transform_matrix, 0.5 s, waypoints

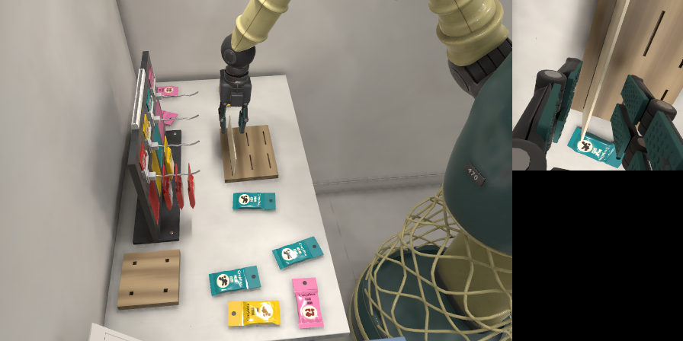R 647 -434 139, 11 5 -99, -98 16 -11, 40. Base. Camera 836 439 951, -19 -63 -75, -96 28 0
matrix: -0.155 -0.981 0.115 0.647 -0.986 0.161 0.046 -0.434 -0.063 -0.106 -0.992 0.139; gripper: 0.040
base: 0.000 0.000 0.000

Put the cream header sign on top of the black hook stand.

matrix: -0.151 -0.975 0.160 0.640 -0.987 0.158 0.028 -0.438 -0.053 -0.154 -0.987 0.119
